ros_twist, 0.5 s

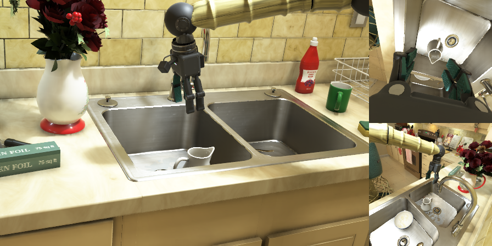R 816 -366 1059, -14 -15 -98, 71 -70 0, 71. Camera 400 843 1549, 30 -87 -40, -92 -37 10

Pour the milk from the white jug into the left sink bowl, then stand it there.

finished: true
